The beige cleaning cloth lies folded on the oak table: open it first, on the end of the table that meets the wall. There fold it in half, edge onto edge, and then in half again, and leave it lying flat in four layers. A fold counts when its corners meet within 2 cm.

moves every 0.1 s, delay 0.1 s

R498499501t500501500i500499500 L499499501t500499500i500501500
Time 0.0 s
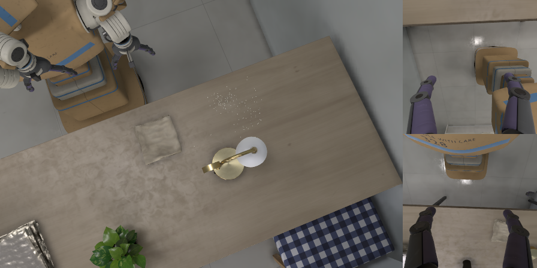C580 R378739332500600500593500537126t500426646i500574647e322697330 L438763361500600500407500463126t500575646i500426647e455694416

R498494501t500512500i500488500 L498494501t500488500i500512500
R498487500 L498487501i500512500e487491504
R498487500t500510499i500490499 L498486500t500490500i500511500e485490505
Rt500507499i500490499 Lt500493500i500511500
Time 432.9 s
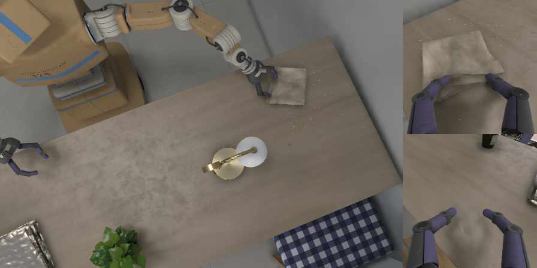C580 R352778267562570464449500414050t500467646i500533646e257740288 L571795347569567474464500407067t500539646i500455647e483754403

hold
hold
hold
hold
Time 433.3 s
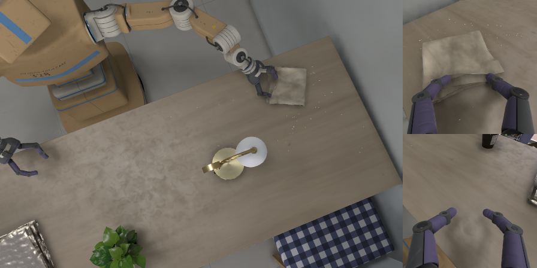C580 R352778267562570464449500414050t500467646i500533646e257740288 L571795347569567474464500407067t500539646i500455647e483754403

hold
hold
hold
hold
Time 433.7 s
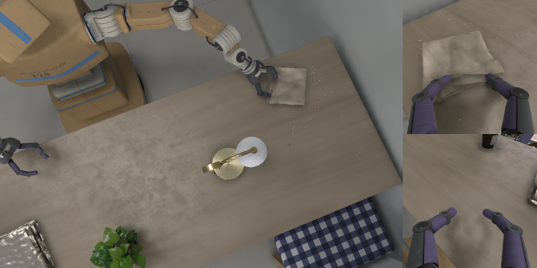C580 R352778267562570464449500414050t500467646i500533646e257740288 L571795347569567474464500407067t500539646i500455647e483754403

L499498500501500499500
L499498500502500499500
L498498500502499499500
L497498501501497499500
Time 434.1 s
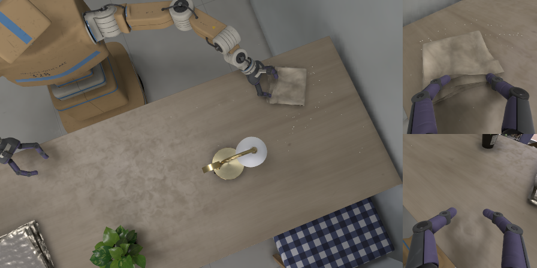C580 R352778267562570464449500414050t500467646i500533646e257740288 L571795347570567475465502406069t500539646i500454647e483754402

L497498500501494499500
L496498500501492500500
L495498500501492500500
L495498501500492500500
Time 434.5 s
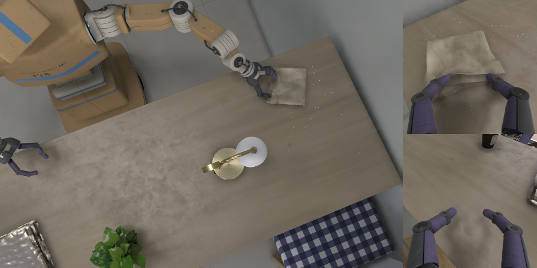C580 R352778267562570464449500414050t500467646i500533646e257740288 L570795348572567483474503403070t500540646i500453647e483753399

L496498500501491500500
L496498500501491500500
L495498500502491499500
L495498500503491499500
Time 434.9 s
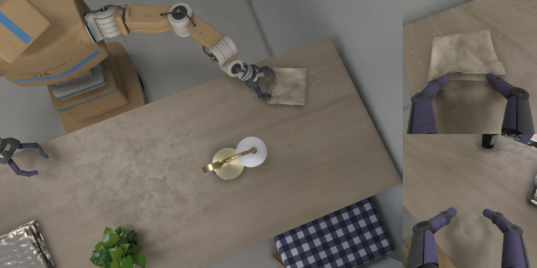C580 R352778267562570464449500414050t500467646i500533646e257740288 L569795348574567493486504401070t500540646i500453647e482751394

L496497500507492500500
L497496499510494500500
L497496499508496499500
hold
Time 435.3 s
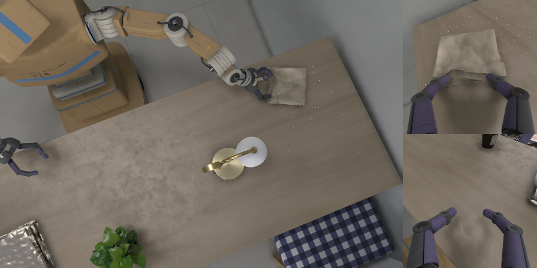C580 R352778266562570464449500414050t500467646i500533646e257740288 L568794347575566506495514401070t500540646i500453647e479749382

hold
L498498501500500500500
hold
hold
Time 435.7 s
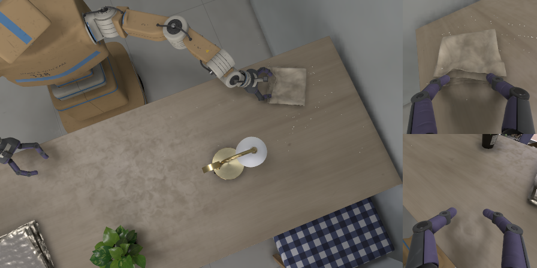C580 R352778267562570464449500414050t500467646i500533646e257740288 L568794347575566506496515401070t500540646i500453647e479749382

L499497500506503499500
L501495500510507499500
L503496500509512499500
L504498501504516500500
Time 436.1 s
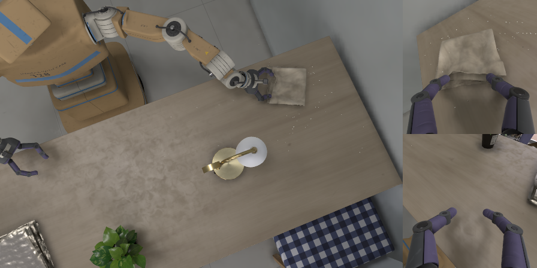C580 R352778266562570464449500414050t500467646i500533646e257740288 L569793347576565506487524404070t500539646i500453647e479749382

L504499503500519500500
L504499502499519500500
L505500502497519501500
L505500501495518502500
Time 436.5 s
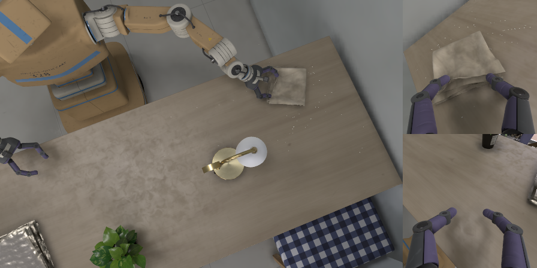C580 R352778267562570464449500414050t500467646i500533646e257740288 L572793347574565486462523410069t500539646i500453647e482751396

L503501502493513503500t500501500
L502501502492507503500
L501501502492503504500
L500501502493501504500
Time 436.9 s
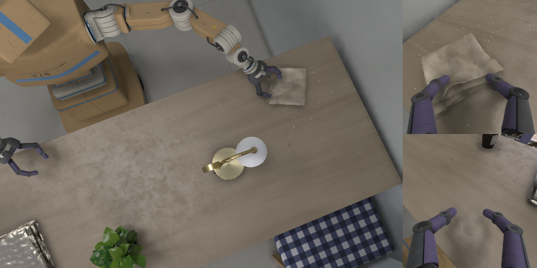C580 R352778267562570464449500414050t500467646i500533646e257740288 L573794347568567470450512414070t500539646i500453647e483753402

L498500501495498503500
L496500501497494501500
L495499501499492500500
L495498501500491500500
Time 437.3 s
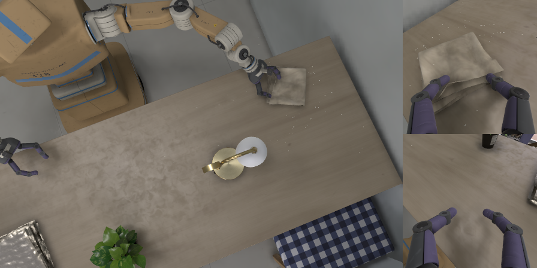C580 R352778267562570464449500414050t500467646i500533646e257740288 L572795347569567472457506410070t500539646i500453647e483754403

L496498501501491500500
L496498501501491499500
L496498501500492499500
L496498501500492500500
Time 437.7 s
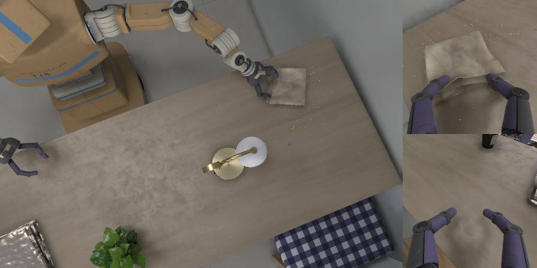C580 R352778267562570464449500414050t500467646i500533646e257740288 L571795347572566480467506406070t500540646i500453647e483753401

L495499500500491500500
L495498500501491500500
L496498500503491500500
L496497500505492499500
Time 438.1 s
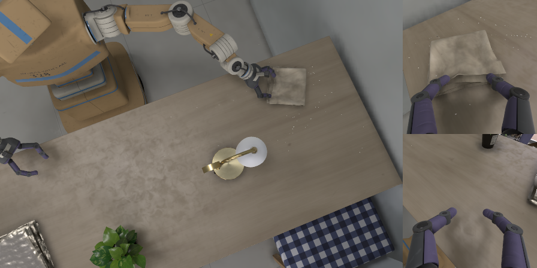C580 R352778267562570464449500414050t500467646i500533646e257740288 L570795347574567491481508402070t500540646i500453647e482751395

L495496499508492499500
L496496499508493499500
L497497500506496499500
L498498501503498499500
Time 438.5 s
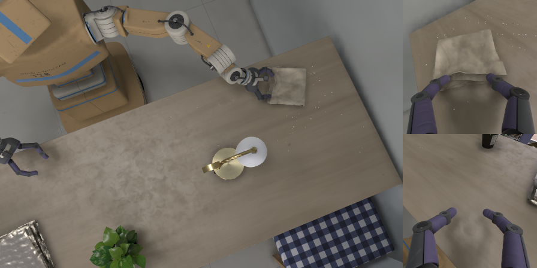C580 R352778266562570464449500414050t500467646i500533646e257740288 L569794347575566502488517402070t500540646i500453647e480749385

hold
hold
hold
hold
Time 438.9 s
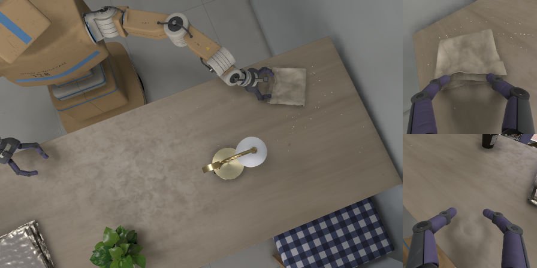C580 R352778267562570464449500414050t500467646i500533646e257740288 L569794347575566503489518402070t500540646i500453647e480749384

hold
hold
hold
L498496501
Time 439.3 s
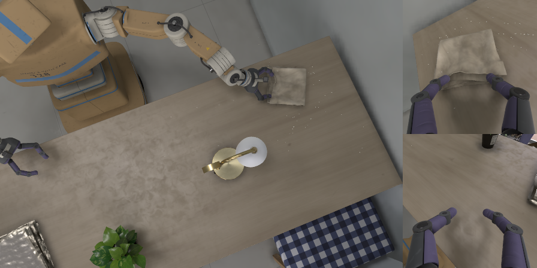C580 R352778267562570464449500414050t500467646i500533646e257740288 L569794347575566503489518402070t500540646i500453647e480749384

L497493502499500500500
L493492503496500500500
L488491504494499501500
L482491505492498501500
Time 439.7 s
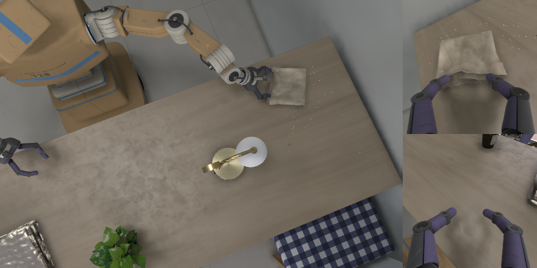C580 R352778267562570464449500414050t500467646i500533646e257740288 L567792348575566501490513401070t500540646i500453647e481748389

L480491505491497501500
L486494505
hold
hold
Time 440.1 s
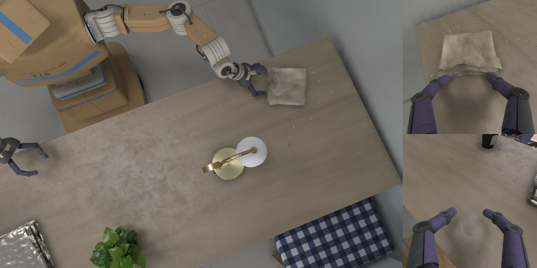C580 R352778267562570464449500414050t500467646i500533646e257740288 L562790349574567497492505400070t500540646i500453647e482749396

L499498500
hold
hold
hold
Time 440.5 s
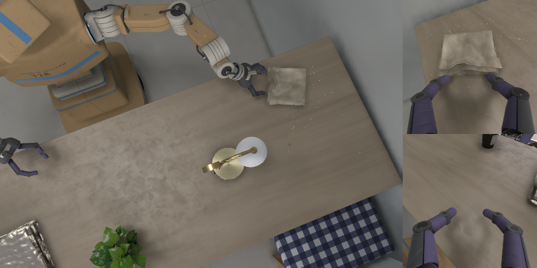C580 R352778267562570464449500414050t500467646i500533646e257740288 L562790349574567498492505400070t500540646i500453647e482749395

hold
hold
L498498501
hold
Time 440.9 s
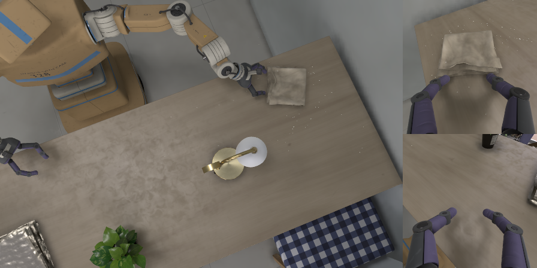C580 R352778267562570464449500414050t500467646i500533646e257740288 L562790349574567498492505400070t500540646i500453647e482749395

hold
L500499500499500499500
L506502499498500497500
L513505499497500495500
L514505498497501495500
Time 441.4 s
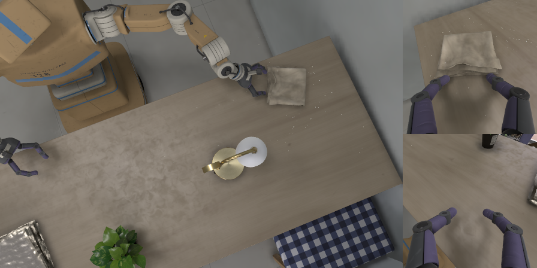C580 R352778267562570464449500414050t500467646i500533646e257740288 L565791348577564496492503400070t500540646i500453647e482750396

L510505499498501496500
L506505499
L503504500
L500504500
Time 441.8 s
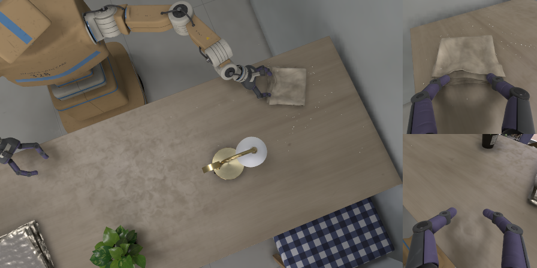C580 R352778267562570464449500414050t500467646i500533646e257740288 L568794348579562495492502400070t500540646i500453647e483752397

L499503501
hold
L499499500
hold
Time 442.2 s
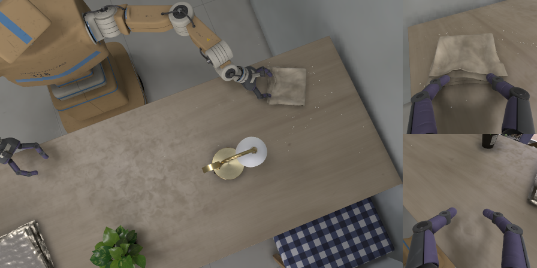C580 R352778267562570464449500414050t500467646i500533646e257740288 L568795348579562494492502400070t500540646i500453647e483753397

hold
hold
hold
hold
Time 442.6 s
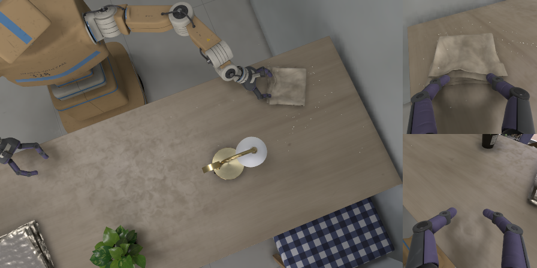C580 R352778267562570464449500414050t500467646i500533646e257740288 L569795348579562494492501400070t500540646i500453647e483753397

hold
hold
hold
hold
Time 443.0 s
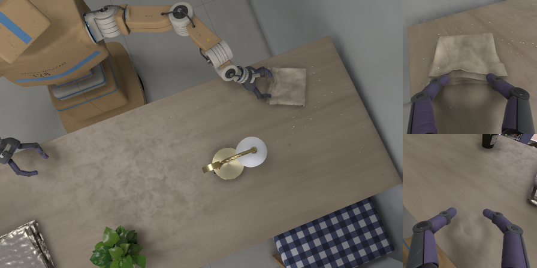C580 R352778267562570464449500414050t500467646i500533646e257740288 L569795348579562494492501400070t500540646i500453647e483753397

hold
hold
L498499501
L500499502
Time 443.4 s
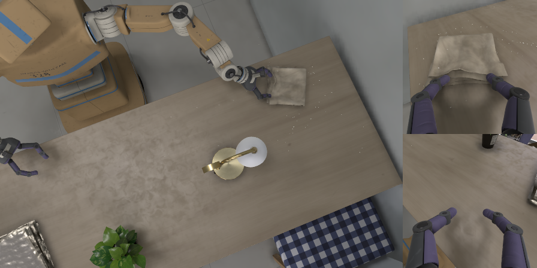C580 R352778267562570464449500414050t500467646i500533646e257740288 L569795348579562494492501400070t500540646i500453647e483753397

L503499503
L504499504
L504499504
L504499504
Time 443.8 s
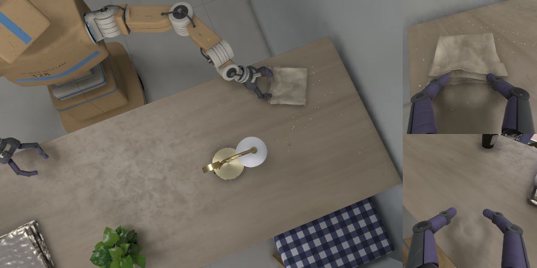C580 R352778267562570464449500414050t500467646i500533646e257740288 L570796348579562494492501400070t500540646i500453647e483753397

L505499503
L503499503
hold
hold
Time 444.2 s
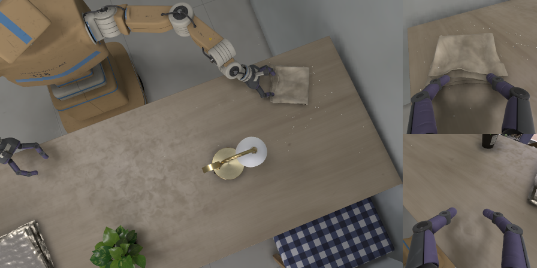C580 R352778267562570464449500414050t500467646i500533646e257740288 L572796349579562494492501400071t500540646i500453647e483754397

L499499501500500500500
hold
hold
hold
